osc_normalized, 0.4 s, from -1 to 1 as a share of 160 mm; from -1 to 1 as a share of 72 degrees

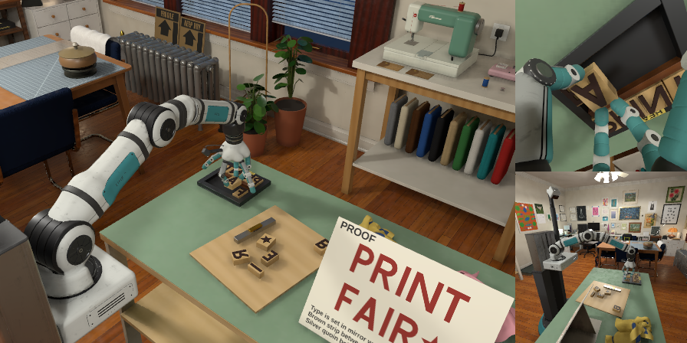R 769 118 63, 1 0 -100, 100 0 1, 40, tips 0 -43 147, 112 -36 129, 11 17 150, -12 17 150, -111 -36 130. Base. Camera -299 -827 1044, 65 52 -56, 63 -78 1

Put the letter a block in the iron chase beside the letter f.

[0.008, 0.011, -0.095, 0.000, 0.000, 0.000, 0.67, 0.000, 0.000, 0.000, 0.000, 0.000, 0.000, 0.000, 0.000, 0.000, 0.000, 0.000, 0.000, 0.000, 0.000, 0.000, 0.000, 0.000, 0.000]
